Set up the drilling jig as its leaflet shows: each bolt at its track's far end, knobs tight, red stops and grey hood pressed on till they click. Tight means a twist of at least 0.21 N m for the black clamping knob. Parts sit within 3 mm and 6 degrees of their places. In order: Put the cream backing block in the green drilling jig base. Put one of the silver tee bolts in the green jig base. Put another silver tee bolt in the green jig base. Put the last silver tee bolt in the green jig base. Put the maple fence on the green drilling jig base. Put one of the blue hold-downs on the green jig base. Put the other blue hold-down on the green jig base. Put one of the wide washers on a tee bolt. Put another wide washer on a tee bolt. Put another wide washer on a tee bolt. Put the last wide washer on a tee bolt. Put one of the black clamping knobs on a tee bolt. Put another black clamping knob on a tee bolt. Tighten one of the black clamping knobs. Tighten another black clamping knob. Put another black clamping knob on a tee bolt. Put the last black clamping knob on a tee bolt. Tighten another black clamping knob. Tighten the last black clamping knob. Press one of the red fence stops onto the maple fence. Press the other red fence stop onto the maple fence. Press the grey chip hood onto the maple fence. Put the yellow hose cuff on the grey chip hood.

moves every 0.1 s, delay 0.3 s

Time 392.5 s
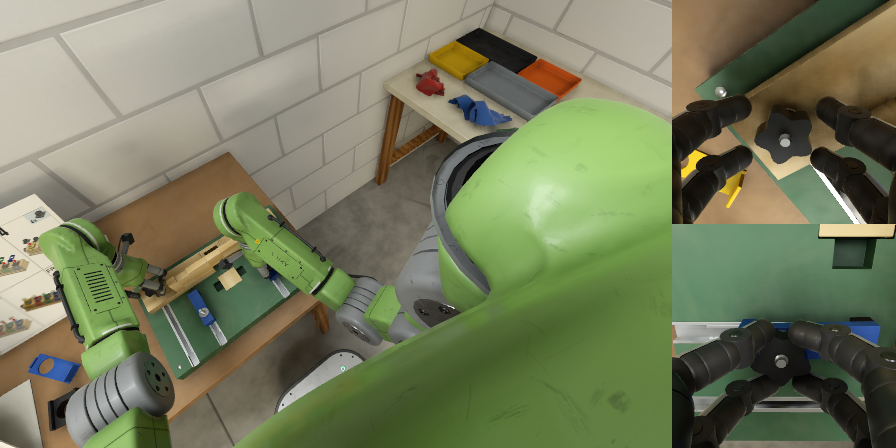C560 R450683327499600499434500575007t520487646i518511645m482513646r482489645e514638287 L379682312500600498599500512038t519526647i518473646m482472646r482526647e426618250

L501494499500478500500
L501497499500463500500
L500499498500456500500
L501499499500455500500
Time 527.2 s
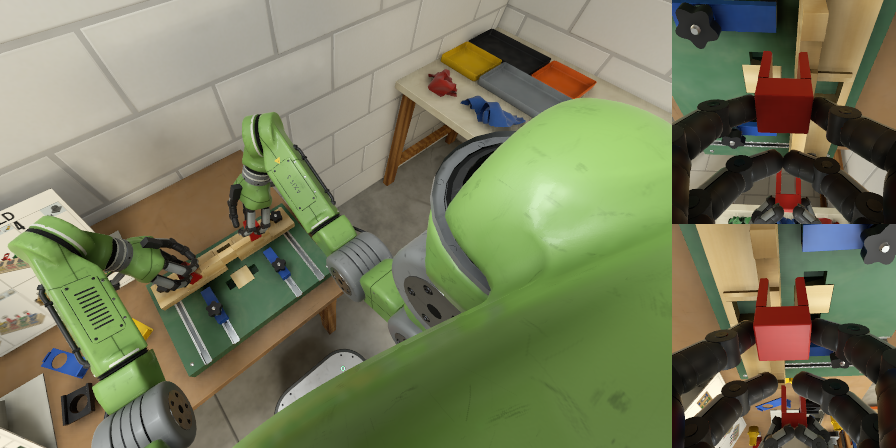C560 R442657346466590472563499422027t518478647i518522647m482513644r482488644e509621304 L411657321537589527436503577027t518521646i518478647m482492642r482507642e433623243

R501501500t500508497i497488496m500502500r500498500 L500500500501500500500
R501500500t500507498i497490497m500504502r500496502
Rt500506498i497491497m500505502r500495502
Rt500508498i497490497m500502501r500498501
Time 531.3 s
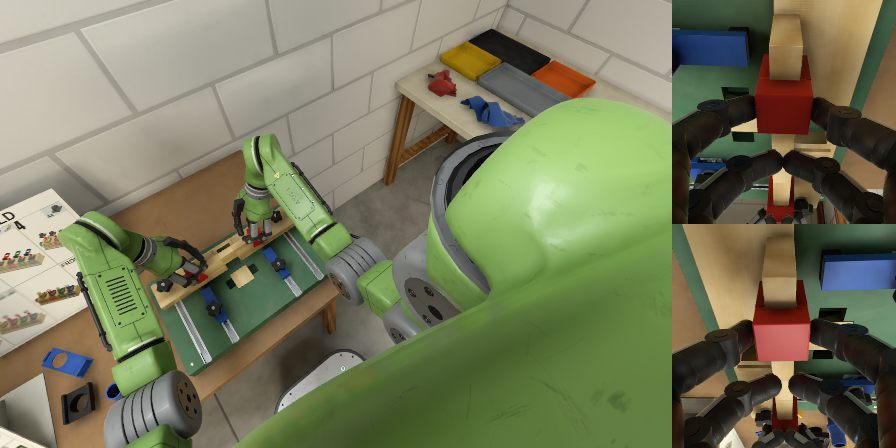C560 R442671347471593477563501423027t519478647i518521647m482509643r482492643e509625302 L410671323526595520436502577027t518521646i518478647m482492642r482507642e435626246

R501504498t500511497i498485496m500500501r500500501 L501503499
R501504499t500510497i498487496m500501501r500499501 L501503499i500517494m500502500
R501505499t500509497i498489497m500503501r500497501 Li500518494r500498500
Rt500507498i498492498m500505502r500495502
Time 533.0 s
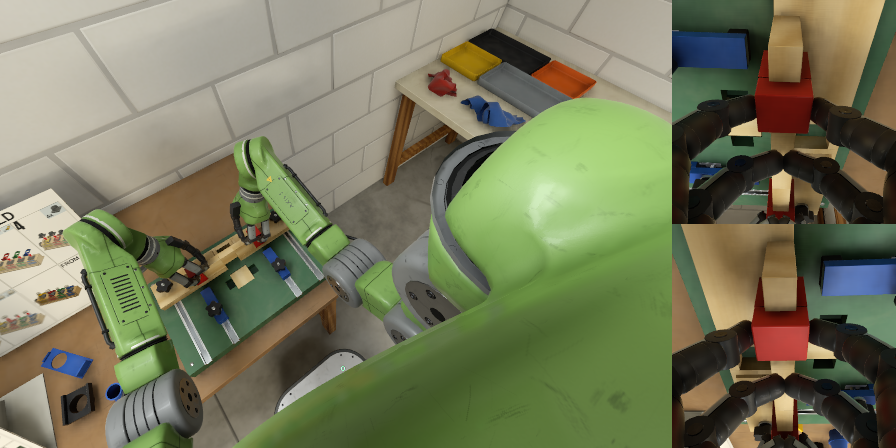C560 R441672346474595480563501423027t518477647i518520647m482507643r482493642e508625301 L410672323526595519436502577027t518521646i518478647m482493641r482507642e435626245

Rt500499500i500501500r500499500 Lt500502500i500499500m500498500r500502500
Rt500499500i500502500m500502500r500498500 L501499498t500502500i500499499m500497500r500502500
Rt500498500i500503500m500503500r500497500 Lt500503499i500498499m500497500r500503500
Rt500493499i500508500m500515502r500485502 Lt500508500i500493500m500485503r500515503
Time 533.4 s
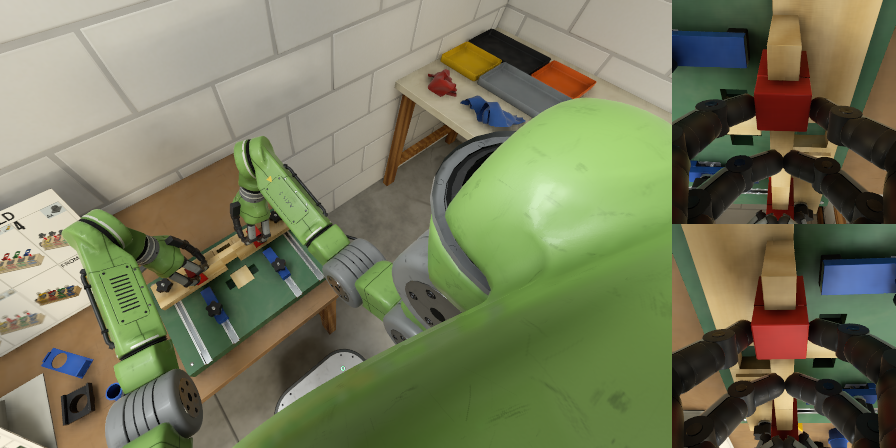C560 R441671346474594480563501423030t518475648i518522647m482508643r482492643e508625301 L410671323525595519436502577030t518522647i518476647m482492642r482508642e435625246

Rt500492499m500518503r500482503 Lt500506500i500495500m500483504r500517504
Rt500497499m500516503r500484503 Lm500485504r500516504
Rt500501500 Lm500491502
R501494499m500505501r500495501 L501494499500499500500m500495501r500505501
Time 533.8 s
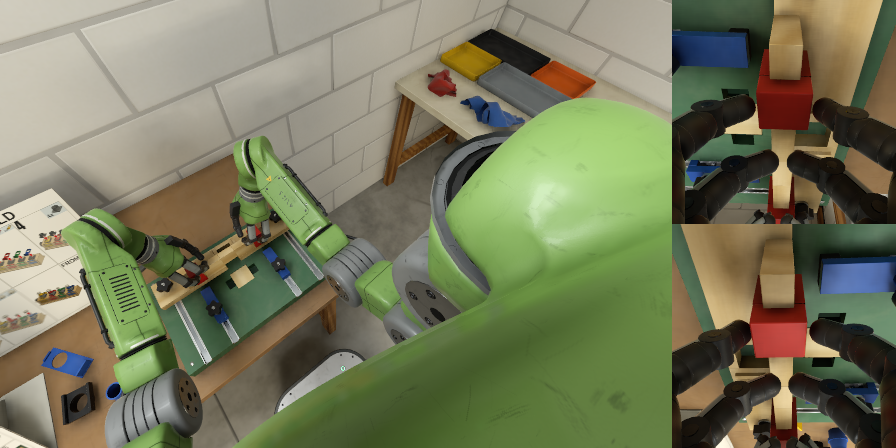C560 R441671346474594480563501423041t518470647i518527647m482516644r482484644e508625302 L410671323525595519436502577040t518528646i518472647m482483643r482516643e435625246

R501484499t500502500 L501483498
R507481499502508498500 L500480493499491501500t500505500i500495500m500493500r500507500
R518485497503521495500 L500486483497476503500t500511500i500489500m500488500r500512500
R527491495503531493500 L502494475496465504500t500511500i500489500m500488500r500512500
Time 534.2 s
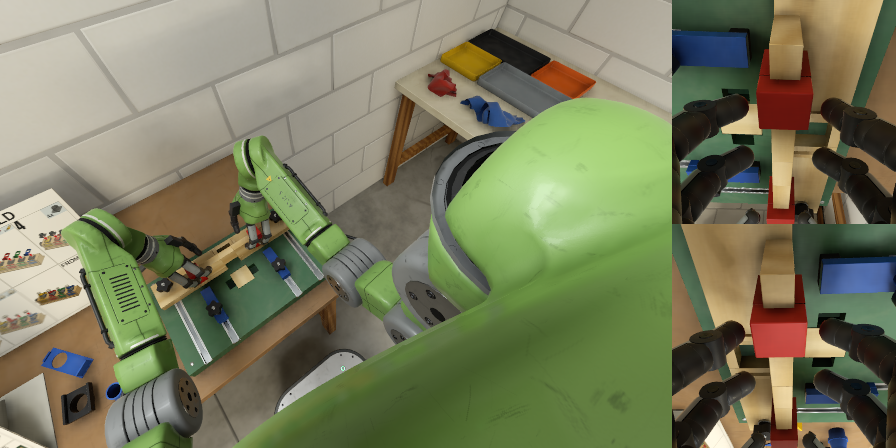C560 R441671346474594480563501423045t518469647i518530647m482528646r482472646e508625302 L410670323525595519435502576044t518530646i518470647m482472646r482528646e435625246

R532495494503535491500 L503497473495461504500
R532498494502536490500 L501498473494460503500
R530499496501536489500 L500499474493460501500
R529499498499536489500 L499499474492460500500
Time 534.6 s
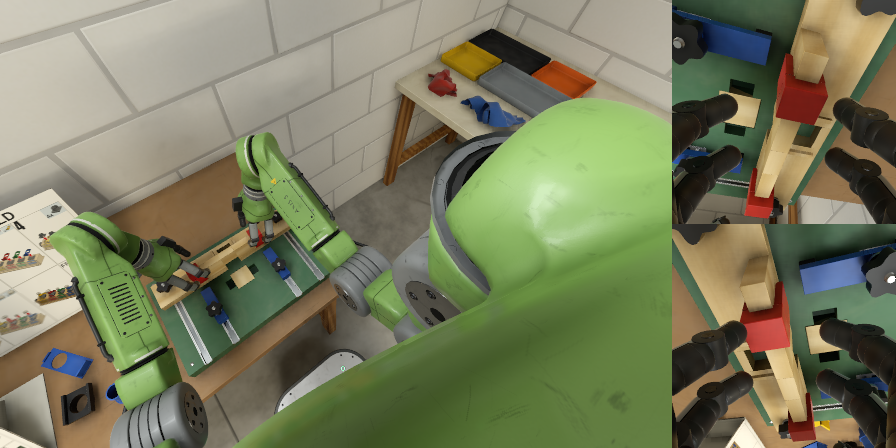C560 R448665346476596490541501409044t518470647i518530647m482529647r482471646e513626296 L410665317516596522416502554062t518539646i518462647m482462646r482538646e439627240

R530498499498536490500 L499499475492460500500
R528498498497533491500 L499499475493459499500
R524498497497528492500 L499499475493459498500
R519499497497522494500e503490498 L499499475493460497500e503490493
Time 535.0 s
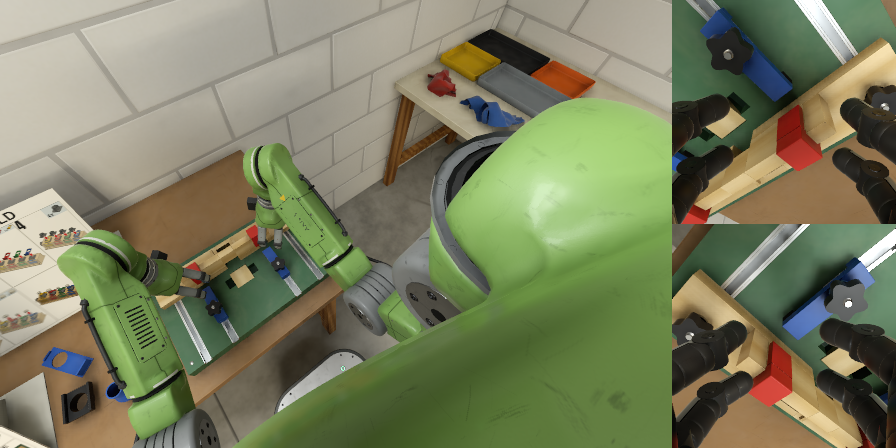C560 R463663344489599502483500401044t518470647i518530647m482529647r482471646e518627289 L409664304500599517400501490067t518542646i518459647m482458646r482542646e444630232

R513499498498514496500e502490499 L498499474494460496500e503483491
R508499499499507498500e501493500 L498498474495460495500e503481489
R503500499500503499500 L498499474495461495500e504482489
R501500499 L499498478496465495500e504484490
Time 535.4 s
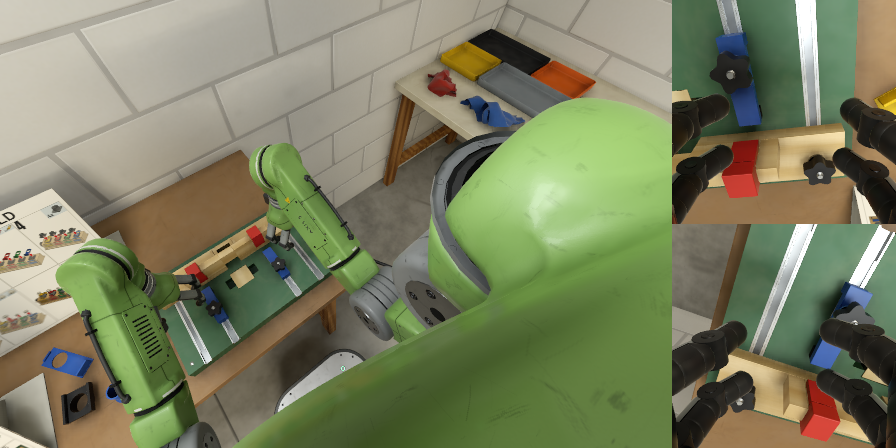C560 R472664342499600500448499415044t518470647i518530647m482529647r482471646e520625288 L409664293496600506423501436067t518542646i518459647m482458646r482542646e446627227

L499499481497472496500e503487491
L499499486498480497500e503491494
L499499491499488498500e502494496
L500499496500494499500e501496498
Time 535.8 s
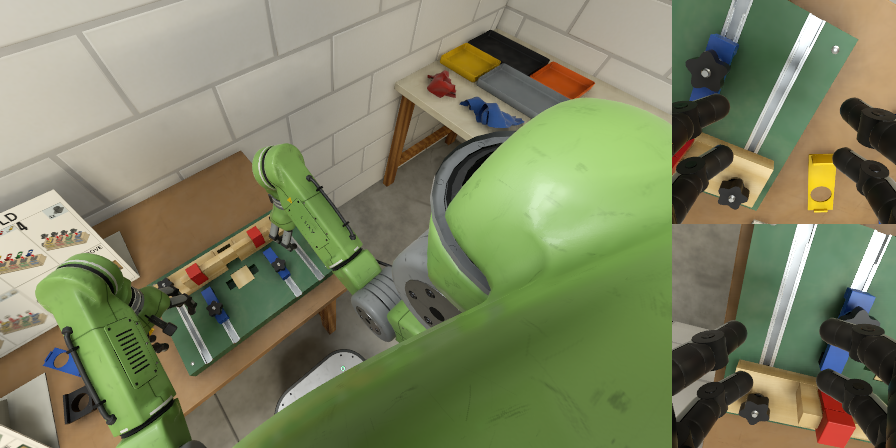C560 R473664342501600500444500417044t518470647i518530647m482529647r482471646e521625288 L409664283502600500467501405067t518542646i518459647m482458646r482542646e448621223

hold
hold
L500500499500500500500
hold
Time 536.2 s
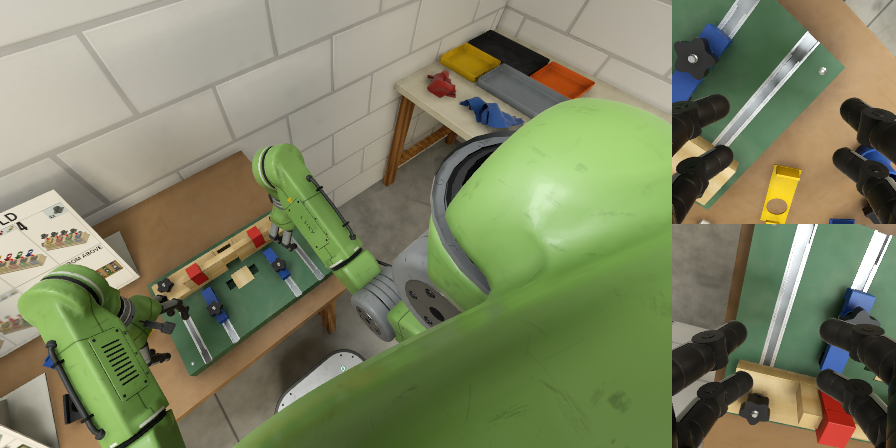C560 R473664342501600500444500417044t518470647i518530647m482529647r482471646e520625288 L409664280505600499483500402067t518542646i518459647m482458646r482542646e448619221

B500501500
L501499499 B499505500
B499512500
B498518500
B498524500
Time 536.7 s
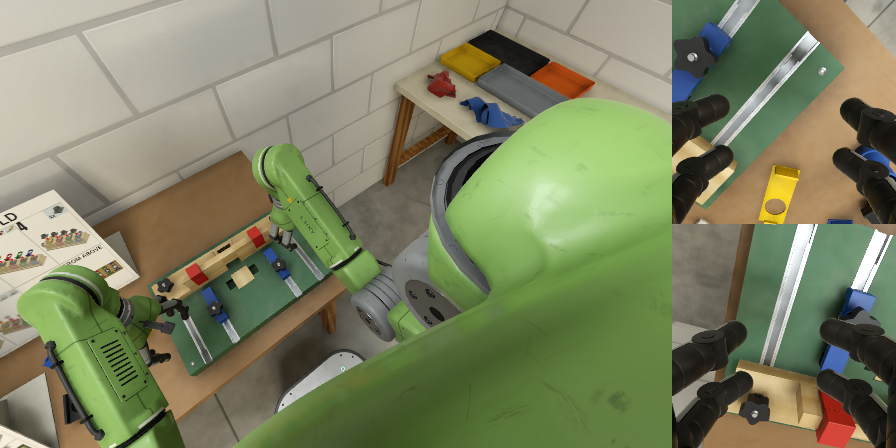C560 R473664342501600500445500417044t518470647i518530647m482529647r482471646e520625288 L409664280505600499483500401067t518542646i518459647m482458646r482542646e448619221

B497530500
B496536500
B495540499
B495545499
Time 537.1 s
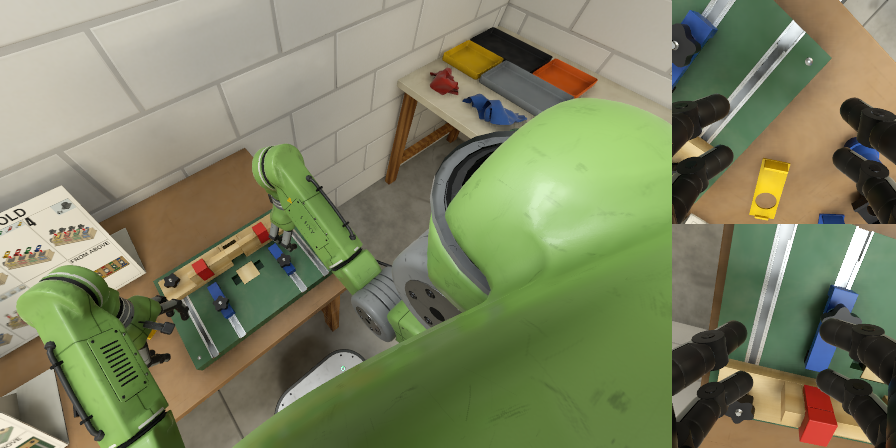C560 R473664342500600499445500417044t518470647i518530647m482529647r482471646e519625287 L408664279505600499483500401067t518542646i518459647m482458646r482542646e448619220

B495549500
B495553500
B494557500
B494561500
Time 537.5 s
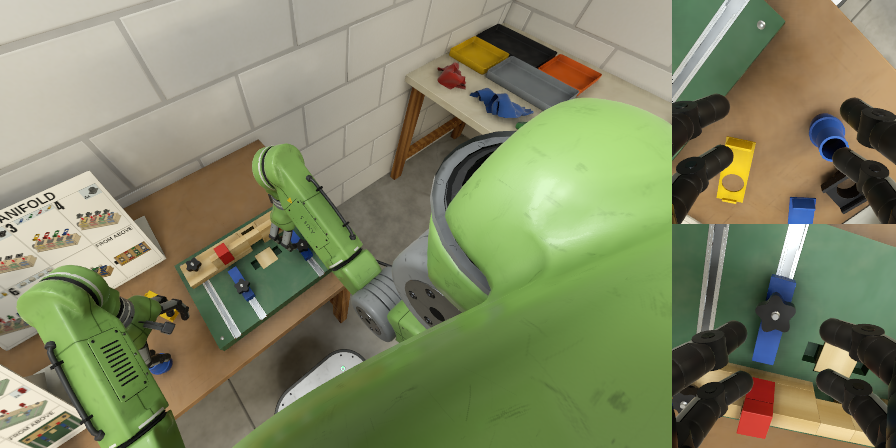C560 R473664342501600499445500417044t518470647i518530647m482529647r482471646e518625286 L409664279505600499483500401067t518542646i518459647m482458646r482542646e446619219

B493564500
B493565499
B493567499
B493568500
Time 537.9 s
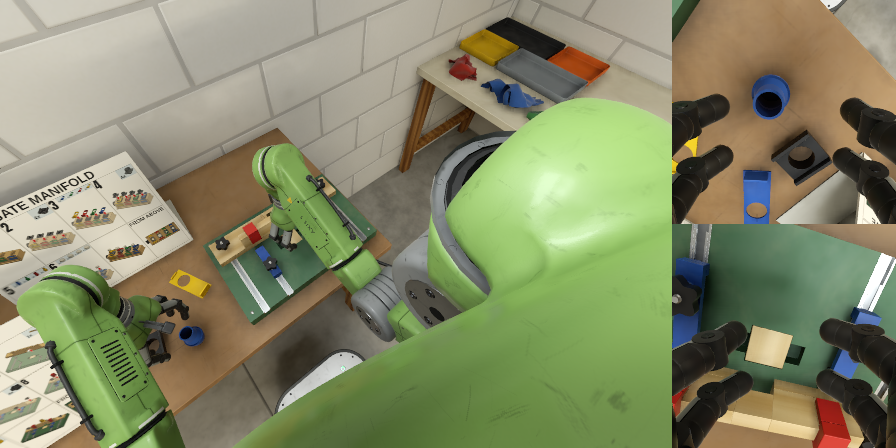C560 R473664342501600499445500417044t518470647i518530647m482529647r482471646e520625287 L408664279505600499483500401067t518542646i518459647m482458646r482542646e448619221

B493568500
B493568499
B493567499
B493566500
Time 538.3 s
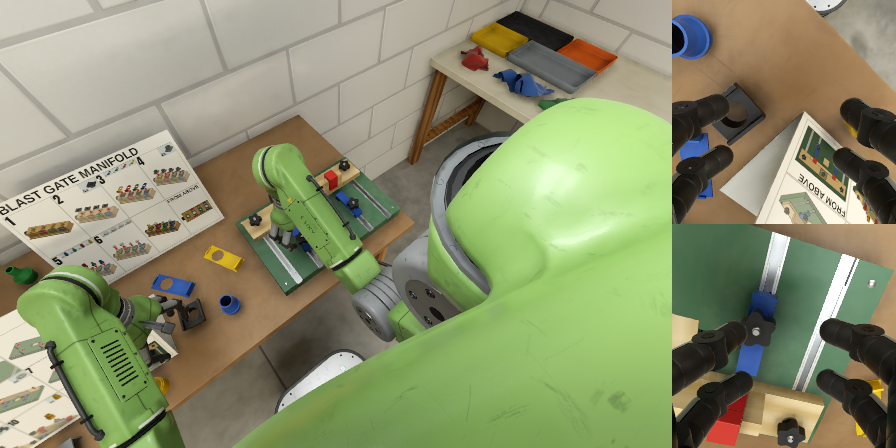C560 R473664342501600500445500417044t518470647i518530647m482529647r482471646e520625288 L409664280505600499483500401067t518542646i518459647m482458646r482542646e448619221

B493564500
B494561500
B494558500
B494555500
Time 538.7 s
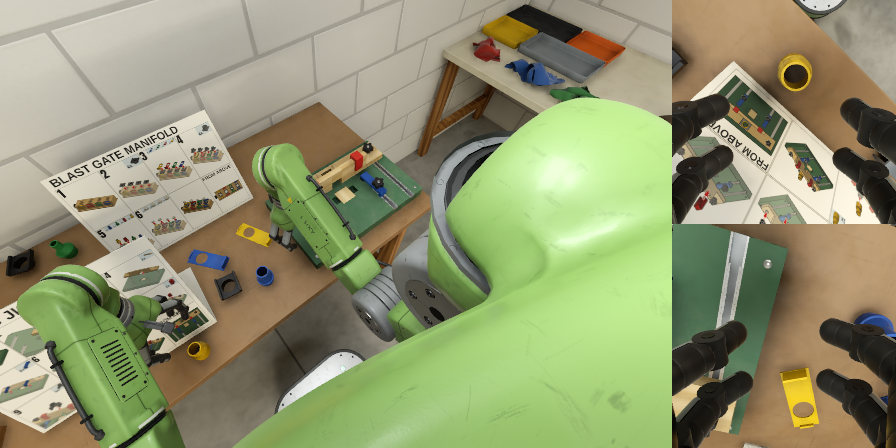C559 R474664342501600500445500417044t518470647i518530647m482529647r482471646e521625288 L409664280505600499483500401067t518542646i518459647m482458646r482542646e449619221

B494552499
B495547499
B496542500
B496537500
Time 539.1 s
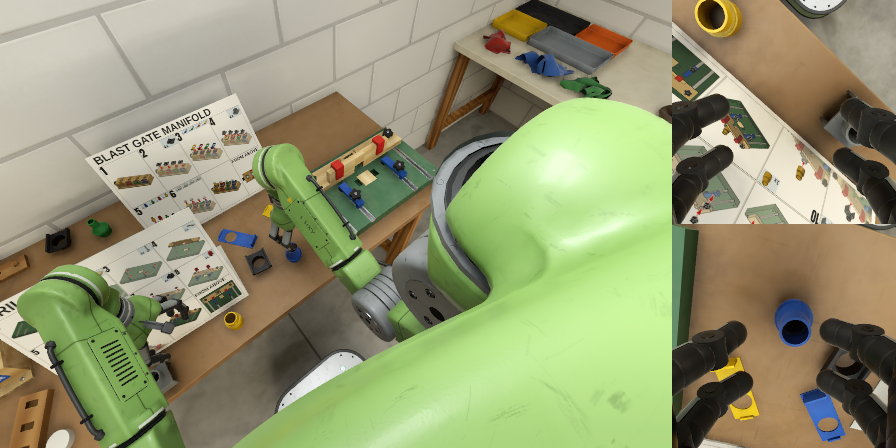C559 R474664342501600500445500417044t518470647i518530647m482529647r482471646e519625286 L409664280505600499483500401067t518542646i518459647m482458646r482542646e447619220

B497532500
B497526500
B498520500
B498514500
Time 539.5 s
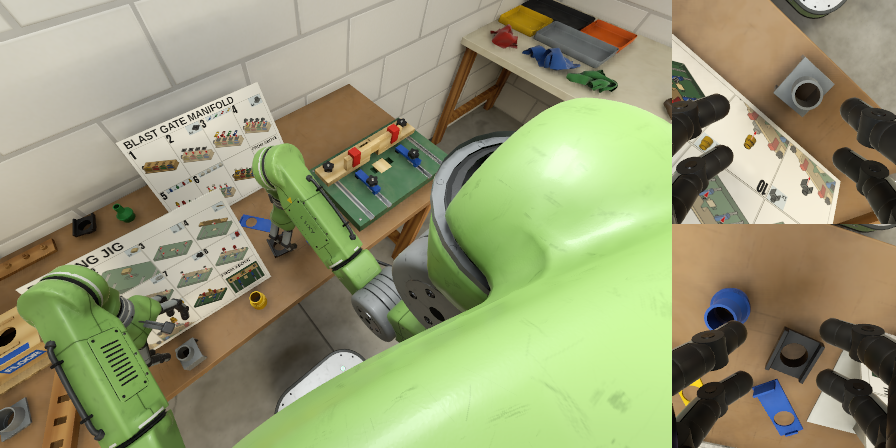C559 R474664343501600500445500417044t518470647i518530647m482529647r482471646e521625289 L409664280505600500483500401067t518542646i518459647m482458646r482542646e449619222

B499507500
hold
hold
hold
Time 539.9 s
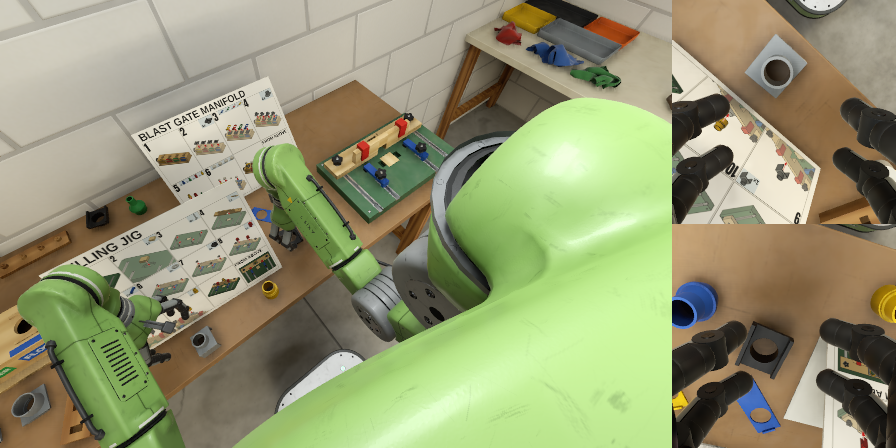C559 R474664343501600500445500417044t518470647i518530647m482529647r482471646e521625289 L409664280505600499483500401067t518542646i518459647m482458646r482542646e449619222

hold
hold
hold
L502503498500491499500e501500499
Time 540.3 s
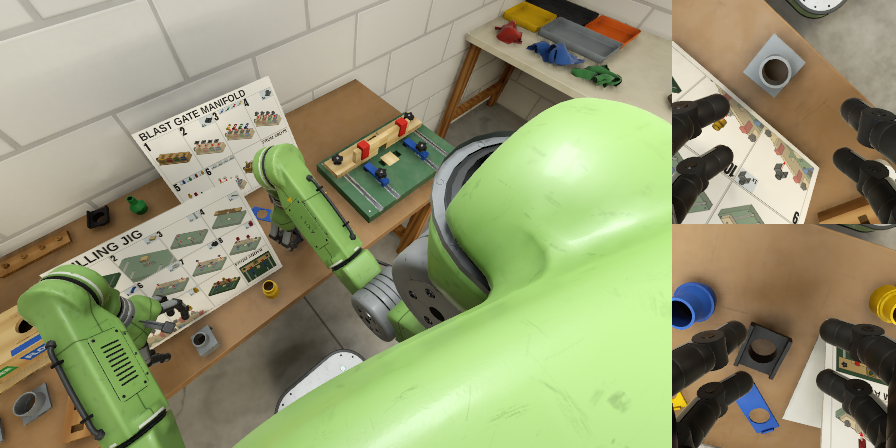C560 R473664342501600500445500417044t518470647i518530647m482529647r482471646e520625288 L409664280505600499483500401067t518542646i518459647m482458646r482542646e448619221

L505508499500481499500
L508514500500473498500
L509517501501468498500
L508519500501465498500e505516493
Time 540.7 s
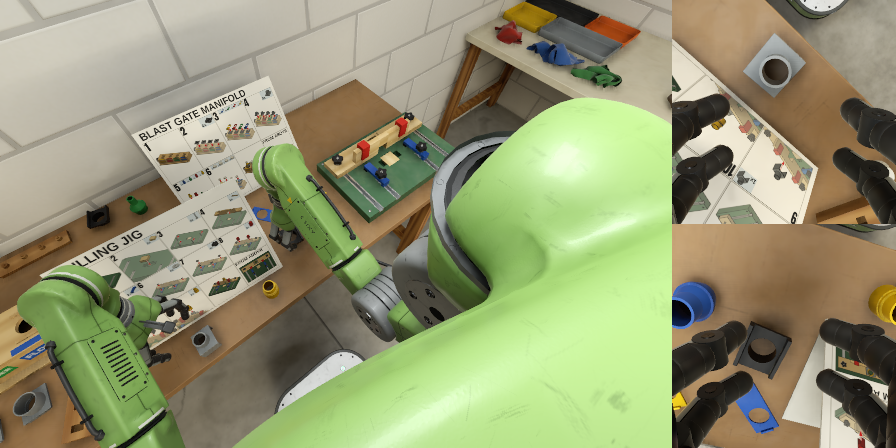C559 R474664342501600500445500417044t518470647i518530647m482529647r482471646e521625288 L409665280506600500492500400067t518542646i518459647m482458646r482542646e449620221

L508519500501465497500
L508520499501469497500
L507520499502475498500
L504518500501484499500
